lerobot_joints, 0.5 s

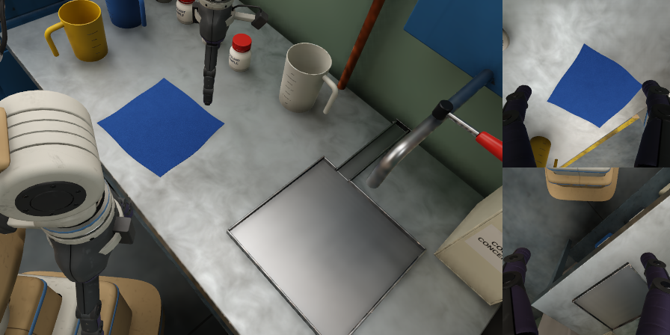R joints 150 -15 -107 88 -53 55 114, 282 39 1027, 0 0 -100, 0 100 0, 126, tips 0 -74 146, 0 74 147. L joints -19 141 10 105 -56 39 -137, 358 452 967, 0 0 -100, 0 -100 0, 126, tips 0 75 146, 0 -74 147. Torso joints 411. Camera 402 -98 1490, 7 54 -84, 99 5 12
{"right_j1.pos": 149.8, "right_j2.pos": -14.9, "right_j3.pos": -106.7, "right_j4.pos": 88.5, "right_j5.pos": -53.1, "right_j6.pos": 54.9, "right_j7.pos": 114.1, "right_grip.pos": 100, "right_thumb_x.pos": 0.0, "right_thumb_y.pos": -74.4, "right_thumb_z.pos": 146.1, "right_index_x.pos": 0.0, "right_index_y.pos": 73.6, "right_index_z.pos": 146.7, "left_j1.pos": -18.7, "left_j2.pos": 141.4, "left_j3.pos": 10.2, "left_j4.pos": 104.8, "left_j5.pos": -55.6, "left_j6.pos": 39.4, "left_j7.pos": -137.4, "left_grip.pos": 100, "left_thumb_x.pos": 0.0, "left_thumb_y.pos": 74.5, "left_thumb_z.pos": 146.0, "left_index_x.pos": 0.0, "left_index_y.pos": -74.1, "left_index_z.pos": 146.5, "t1.pos": 410.8}

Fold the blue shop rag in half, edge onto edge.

{"right_j1.pos": 144.5, "right_j2.pos": -15.4, "right_j3.pos": -96.5, "right_j4.pos": 83.4, "right_j5.pos": -72.7, "right_j6.pos": 50.6, "right_j7.pos": 104.0, "right_grip.pos": 100, "right_thumb_x.pos": 0.0, "right_thumb_y.pos": -74.4, "right_thumb_z.pos": 146.1, "right_index_x.pos": 0.0, "right_index_y.pos": 73.6, "right_index_z.pos": 146.8, "left_j1.pos": -14.9, "left_j2.pos": 145.8, "left_j3.pos": 3.9, "left_j4.pos": 106.0, "left_j5.pos": -48.6, "left_j6.pos": 42.4, "left_j7.pos": -135.4, "left_grip.pos": 100, "left_thumb_x.pos": 0.0, "left_thumb_y.pos": 74.5, "left_thumb_z.pos": 146.0, "left_index_x.pos": 0.0, "left_index_y.pos": -74.1, "left_index_z.pos": 146.5, "t1.pos": 377.5}
